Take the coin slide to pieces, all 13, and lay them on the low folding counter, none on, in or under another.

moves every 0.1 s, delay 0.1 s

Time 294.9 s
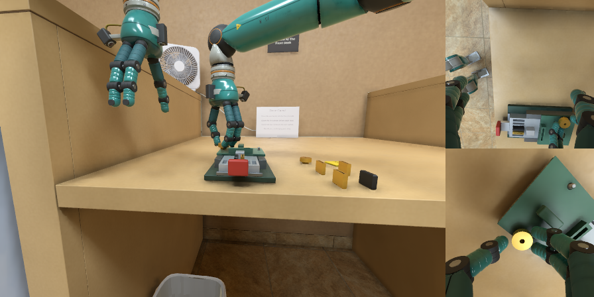C508 R500512364500600500553500415028t500477646i512522646m488522646e561448320 L464491337500600500512500599126t500575645i512426647m488426647e427427272 E482508

R501500501500552500500
R501500500500552500500
R501500499500552500500e498492498
R501500499500552500500
R500500499500552500500
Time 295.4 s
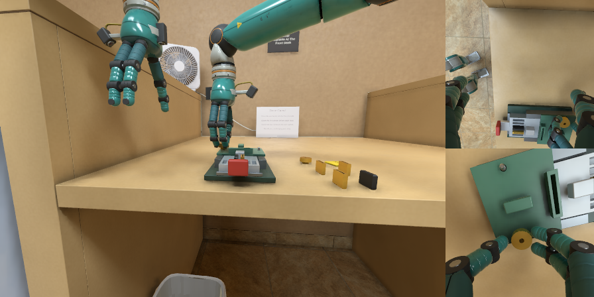C508 R501512364500600500460500409028t500477646i512522646m488522646e560445319 L464491337500600500512500599126t500575645i512426647m488426647e427427272 E482508

R501501499499552500500
R500501499500552500500
R500501499500551500500
R500501499500541500500
R500501500500530500500e497494498
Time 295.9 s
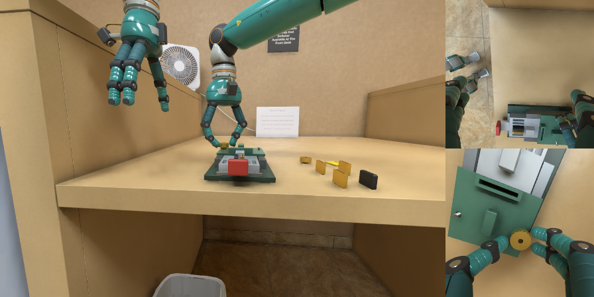C508 R501512364500600500402500481028t500477646i512522646m488522646e559442318 L464491337500600500512500599126t500575645i512426647m488426647e427426272 E482508

R500501500500516500500
hold
hold
Rt500505500i500496500m500496500
R500500500500500500500t500506500i500495500
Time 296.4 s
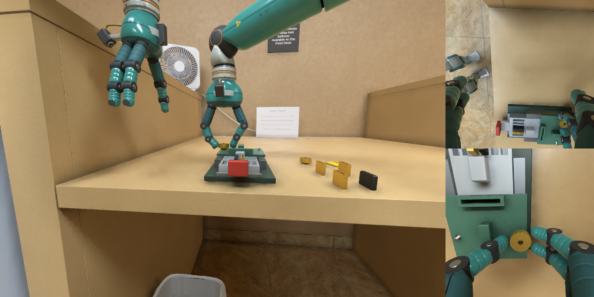C508 R501513363500600500400500509028t500477646i512522646m488522646e559441318 L464491337500600500512500599126t500575645i512426647m488426647e427427272 E482508

Rm500496500
Rt500501500i500495500m500496500
R500500500t500504499i500498500m500499500
Rt500510496i500495498m500495498
Rt500515494i500491497m500491497
Rt500516493i500489496m500490496
Ri500489496m500489496
Rt500515494
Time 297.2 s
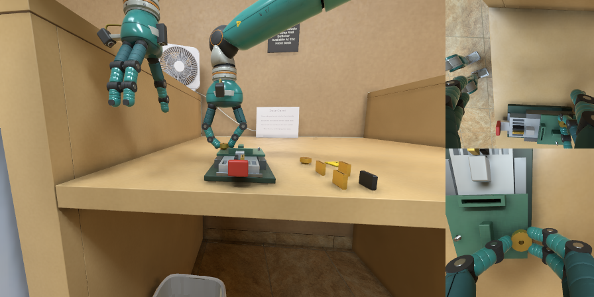C508 R501513363500600500400500509017t500483645i512517646m488517646e559441318 L464491337500600500512500599126t500575645i512426647m488426647e427427272 E482508

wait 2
R500500500500489500500
R500500500500477500500
R500500501500464500500
R499499501500453500500
R499499501500448500500
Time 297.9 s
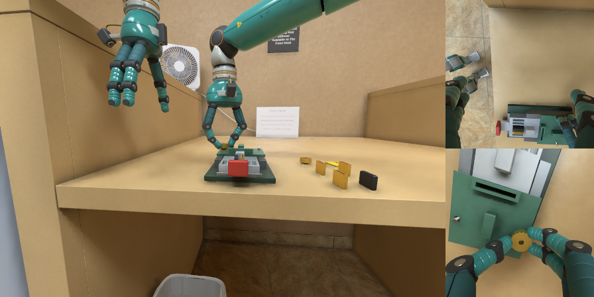C508 R501513364500600500405500469017t500483645i512517646m488517646e560442318 L464491337500600500512500599126t500575645i512426647m488426647e427427272 E482508

R499500501500448500500
R499500501500448500500
R499499500500448500500e500503501
R499499500500448500500
R499500500501448500500
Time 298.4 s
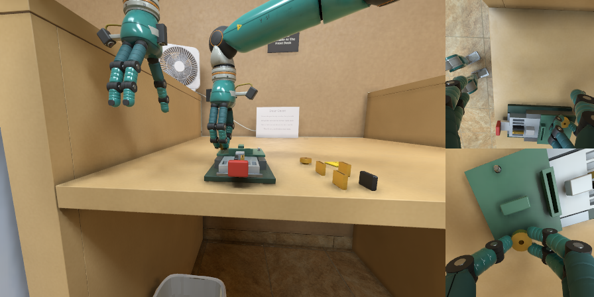C508 R501513364500600500472500404017t500483645i512517646m488517646e560446320 L464491337500600500512500599126t500575645i512426647m488426647e427427272 E482508

R499500500501448500500
R499499500500448500500
R499499500500448500500
R499499500500447500500e499502501
R499499500500448500500
